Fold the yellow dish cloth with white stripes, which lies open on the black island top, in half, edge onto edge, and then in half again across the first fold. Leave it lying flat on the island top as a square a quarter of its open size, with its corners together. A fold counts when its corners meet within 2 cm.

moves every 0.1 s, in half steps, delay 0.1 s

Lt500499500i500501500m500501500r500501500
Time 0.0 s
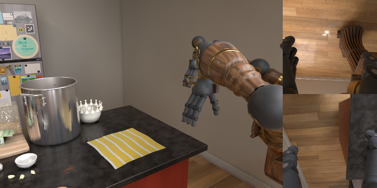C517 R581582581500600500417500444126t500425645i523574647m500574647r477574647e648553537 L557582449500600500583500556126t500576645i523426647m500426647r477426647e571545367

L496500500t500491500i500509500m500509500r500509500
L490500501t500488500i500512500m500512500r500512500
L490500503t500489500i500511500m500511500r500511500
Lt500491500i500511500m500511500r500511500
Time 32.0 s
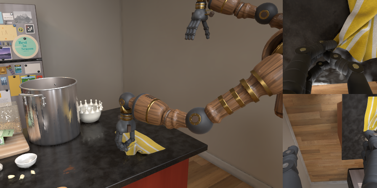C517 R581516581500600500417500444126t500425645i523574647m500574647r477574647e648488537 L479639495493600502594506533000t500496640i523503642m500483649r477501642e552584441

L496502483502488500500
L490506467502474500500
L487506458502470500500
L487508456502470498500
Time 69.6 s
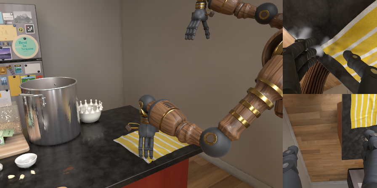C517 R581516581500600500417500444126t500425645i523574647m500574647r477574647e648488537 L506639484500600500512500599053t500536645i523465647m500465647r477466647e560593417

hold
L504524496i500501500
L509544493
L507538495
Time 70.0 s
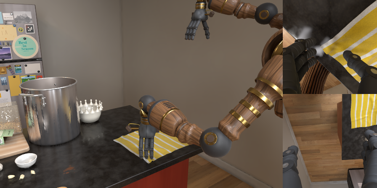C517 R581516581500600500417500444126t500425645i523574647m500574647r477574647e648488537 L506643483500600500512500599053t500536645i523465647m500465647r477466647e561595417

L502520498
L500514500
L500512500
L500508498
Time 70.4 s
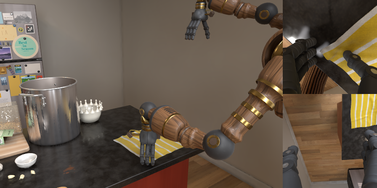C517 R581516581500600500417500444126t500425645i523574647m500574647r477574647e648488537 L507648483500600500512500599053t500536645i523466647m500465647r477466647e562595418

L500508498
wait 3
L500506500
Lt500495500i500502500m500502500r500502500
L502504504t500490498i500505499m500505499r500505499
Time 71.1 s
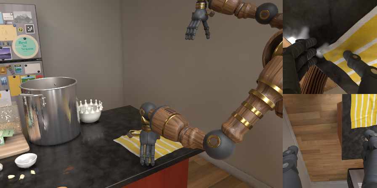C517 R581516581500600500417500444126t500425645i523574647m500574647r477574647e648488537 L507648483500600500512500599052t500536645i523466647m500466647r477466647e562595418

L501504506t500484497i500509499m500509499r500509499
L501504506t500483496i500510499m500510499r500510499
L501504506t500483495i500511498m500511498r500512498
L501504506t500485495i500511498m500512498r500512498
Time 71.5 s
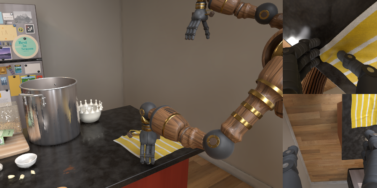C517 R581516581500600500417500444126t500425645i523574647m500574647r477574647e648488537 L507648484500600500512500599025t500519641i523476645m500475645r477475645e563596419

L501502506t500490498i500509499r500510499
L501500506502498500500t500510505i500498502m500499502r500498502
L501500506t500507505i500497502r500497502
L501500506t500502502i500499501m500499501r500499501
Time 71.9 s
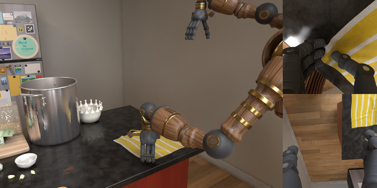C517 R581516581500600500417500444126t500425645i523574647m500574647r477574647e648488537 L507648485500600501511499599019t500517643i523481645m500481645r477481645e563596420

L502502504t500495499i500502500m500502500r500502500
L501504506t500493498i500503499m500503499r500504499
L501504506t500488495i500507498m500507498r500507498
L501502506t500487495i500508498m500508498r500508498
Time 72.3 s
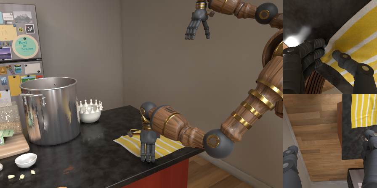C517 R581516581500600500417500444126t500425645i523574647m500574647r477574647e648488537 L507648486500600501511499599010t500511641i523483645m500483645r477483645e563597421

L501502506t500488495i500507498m500508498r500508498
L501500506i500506499m500506499r500506499
L502500504t500493498i500505499m500507499r500505499
L502500504
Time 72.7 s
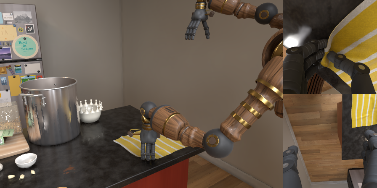C517 R581516581500600500417500444126t500425645i523574647m500574647r477574647e648488537 L507648488500600501511499599000t500503638i523491643m500486645r477491643e564597423

L501500506t500494498i500503500m500509498r500503500
L501502506t500493497i500503500m500510497r500503500
L501502506t500493497m500511497
L501502506t500493497i500503500r500503500
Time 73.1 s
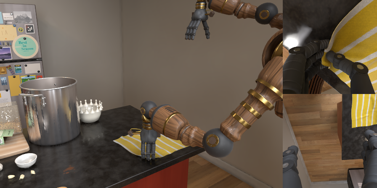C517 R581516581500600500417500444126t500425645i523574647m500574647r477574647e648488537 L508648489500600500511500599000t500501639i523494643m500485646r477495643e564597424

Lt500492497m500512497
Lm500513497
Lt500492496i500502499m500514496r500502499
L500504502t500491496
L502502502502502500500i500502499r500502499
L507494505504512502500m500515496
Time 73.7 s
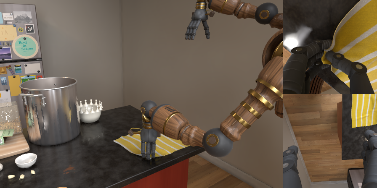C517 R581516581500600500417500444126t500425645i523574647m500574647r477574647e648488537 L508648489500600501511499599000t500500640i523497642m500484647r477497642e564597424

L513484508505524505500t500491495
L517474510505528505500i500502500m500516495r500501500
L521472511502528502500t500490494r500502500
L525474513500530502500m500516494
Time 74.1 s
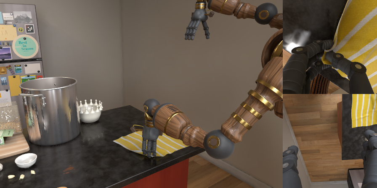C517 R580516581500600500417500444126t500425645i523574647m500574647r477574647e648488537 L511644491497600504528497596000t500500640i523499642m500484648r477499642e565598422

L528478517500532502500
L530484520500532500500i500501500m500517494
L532486522500532500500
L534488522500532502500
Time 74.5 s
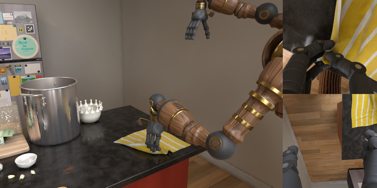C517 R581516581500600500417500444126t500425645i523574647m500574647r477574647e648488537 L517640495497600505551498586000t500500640i523499642m500484648r477500642e568600424

L536492522498532502500
L533494524498532500500
L533496524500532500500
L533498524500532502500
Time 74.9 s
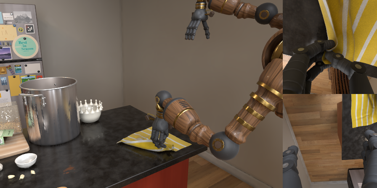C517 R581516581500600500417500444126t500425645i523574647m500574647r477574647e648488537 L524638500497600504570499571000t500500640i523500643m500484648r477500642e573603429

L533498524498532502500
L533498526498532500500
L533500524500532500500
L533502524500534502500
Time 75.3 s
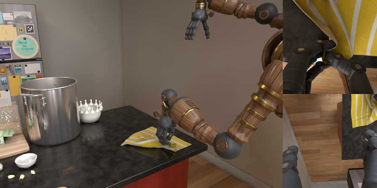C517 R581516581500600500417500444126t500425645i523574647m500574647r477574647e648488537 L532638506497600504586500552000t500500640i523500643m500484648r477500642e579606435

L533504526500534502500t500490495
L533504526500532502500
L531504524498532502500r500501500
L530506522498532502500
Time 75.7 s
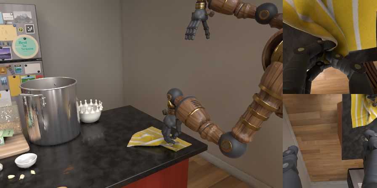C517 R581516581500600500417500444126t500425645i523574647m500574647r477574647e648488537 L539639511497600505596502528000t500499640i523500643m500484648r477500642e586608442

L528506521500530500500t500490494i500502499m500518493
L526506521500530500500
L524506519500530502500
L522506517500530502500i500501500
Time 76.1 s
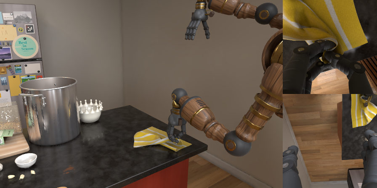C517 R581516581500600500417500444126t500425645i523574647m500574647r477574647e648488537 L545640516497600504600503504000t500499640i523500642m500483648r477501642e593609446

L520506516500528502500
L511502509500516500500
L504500502500504500500
hold
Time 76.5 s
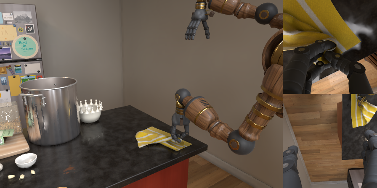C517 R581516581500600500417500444126t500425645i523574647m500574647r477574647e648488537 L548641519497600505599503488000t500499640i523501642m500483648r477501642e595610448

hold
hold
L500480500506490501500
L498462500512478503500
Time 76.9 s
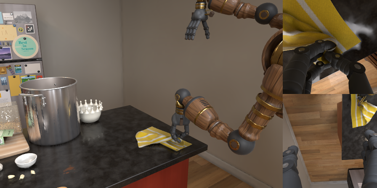C517 R580516581500600500417500444126t500425645i523574647m500574647r477574647e648488537 L548641519497600505599504490000t500499640i523501642m500483648r477501642e595610448

L496454496514474502500
L493454493516476498500
L487452490514476498500
L480452486513474495500
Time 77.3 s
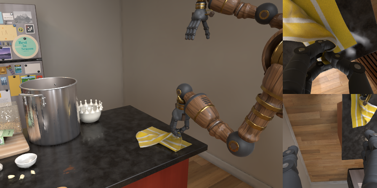C517 R581516581500600500417500444126t500425645i523574647m500574647r477574647e648488537 L547631518494599516600504509000t500499640i523501642m500483648r477501642e591610443

L474456481511474493500
L470460478509476491500
L467466476507476491500
L463474471503476492500
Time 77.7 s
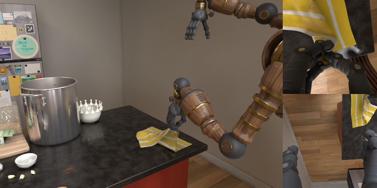C517 R581516581500600500417500444126t500425645i523574647m500574647r477574647e648488537 L541621514496597522596498528000t500499640i523501642m500483648r477501642e578606434

L462482467501476492500r500501500
L460488465499476492500
L460496465495478491500m500519493
L462504465493478491500
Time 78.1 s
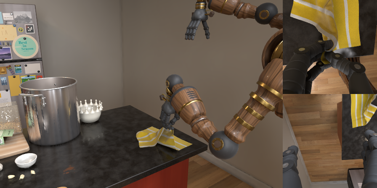C517 R581516581500600500417500444126t500425645i523574647m500574647r477574647e648488537 L532618507498598521589492546000t500499640i523501642m500483648r477501642e567600426

L468510468491478491500
L471514470491480493500
L475514473490480499500
L480514478492480503500
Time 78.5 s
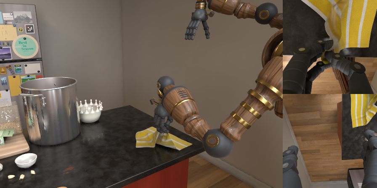C517 R580516581500600500417500444126t500425645i523574647m500574647r477574647e648488537 L525621500500599515580491560000t500499640i523501642m500483648r477502642e563596422

L489508487496488502500
L496502496498496502500
hold
hold
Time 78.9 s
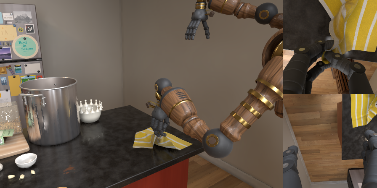C517 R581516581500600500417500444126t500425645i523574647m500574647r477574647e648488537 L522622498498599511575494566000t500499640i523501642m500483648r477502642e563596422

hold
hold
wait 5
L508508503497508506500
L513516506497516512500
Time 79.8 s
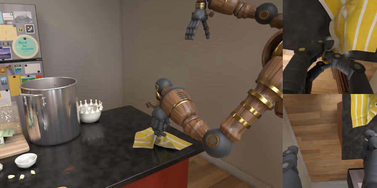C517 R580516581500600500417500444126t500425645i523574647m500574647r477574647e648488537 L523623498497599511577496564000t500499640i523501642m500483648r477502642e564597423

L519520508496520516500t500490494
L521522511494522517500
L520520514494522517500
L522520515492522515500
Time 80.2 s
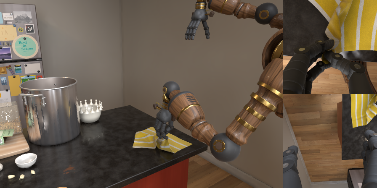C517 R581516581500600500417500444126t500425645i523574647m500574647r477574647e648488537 L527628500486599508586508551000t500499640i523501642m500483648r477502642e574604426

L522518517490524513500
L522516521488524513500
L524516521486522513500
L524516521486522513500
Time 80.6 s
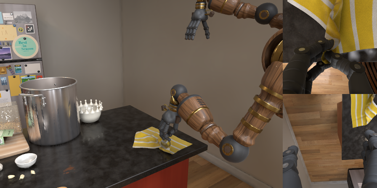C517 R580516581500600500417500444126t500425645i523574647m500574647r477574647e648488537 L531632505477597503592520534000t500499640i523501642m500483648r477502642e586609435

L522516519488522515500
L522518519488522515500
L520518516490522515500
L518516514492520515500
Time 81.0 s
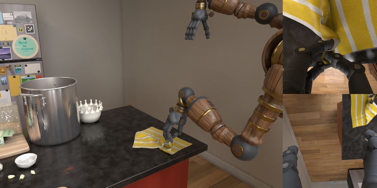C517 R581516581500600500417500444126t500425645i523574647m500574647r477574647e648488537 L536636509467594500593532516000t500498640i523501642m500483648r477502642e599612442

L519516512494520517500i500501500
L517514510496518518500
L509506505497510512500
L504500502499504506500
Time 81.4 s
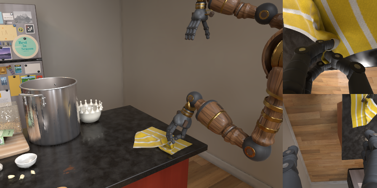C517 R581516581500600500417500444126t500425645i523574647m500574647r477574647e648488537 L539638511457590500590543503000t500498640i523502642m500483648r477502642e610614443

L500500500
hold
hold
hold
